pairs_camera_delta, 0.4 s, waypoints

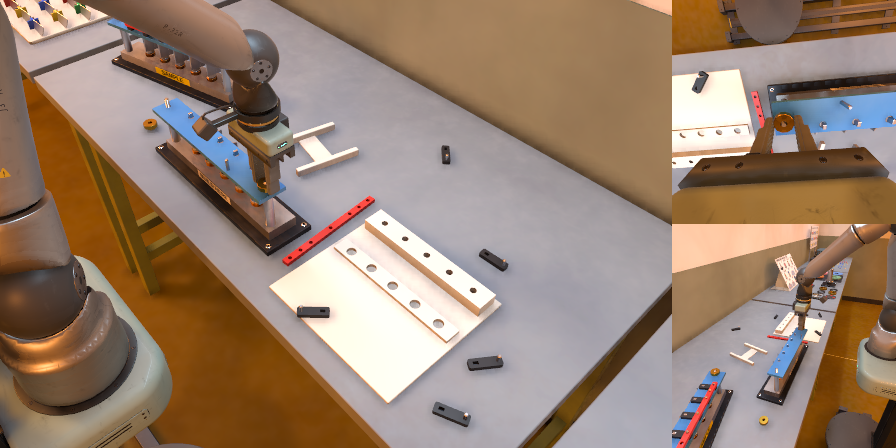R -115 -72 971, 1 69 72, -66 -54 52, 29. Camera 782, -1 -70 -72

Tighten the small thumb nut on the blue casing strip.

position x=-1 y=+1 z=+1 rotation rx=+0.1 ry=+5.8 rz=+6.1 grip=-28
